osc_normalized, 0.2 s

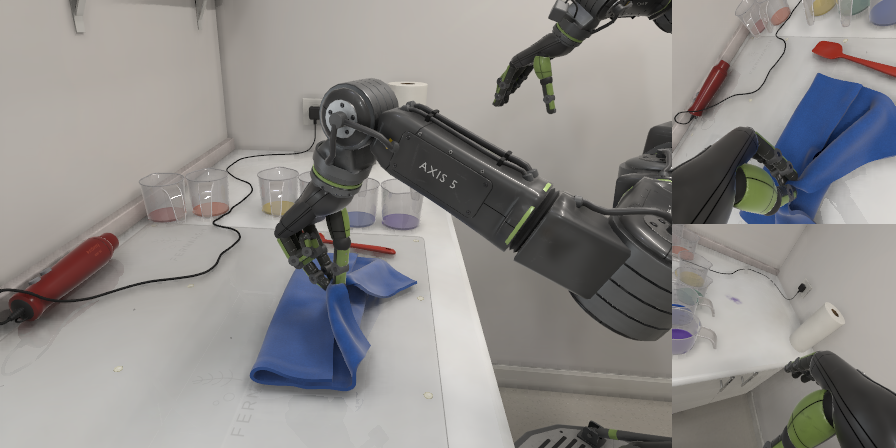R 355 62 1135, 0 0 -100, 100 0 0, 96, tips 15 -12 123, 21 106 124, 4 106 125, -13 107 122, -28 104 102. L 250 634 982, -26 -8 -96, -92 -29 27, 1, tips 13 -35 125, 23 -50 125, 7 -51 126, -10 -43 56, -22 -42 51. Camera -162 945 1281, 72 -56 -40, -61 -79 0

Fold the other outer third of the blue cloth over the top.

[-0.004, -0.002, 0.001, 0.000, 0.000, 0.000, -1.00, 0.000, 0.000, 0.000, 0.000, 0.000, 0.000, 0.000, 0.000, 0.000, 0.000, 0.000, 0.000, 0.000, 0.000, 0.000, 0.049, 0.049, 0.005, -0.013, 0.057, -0.001, 1.00, 0.000, 0.000, 0.000, 0.000, 0.000, 0.000, 0.000, 0.000, 0.000, 0.000, 0.000, 0.000, 0.000, 0.000, 0.000]
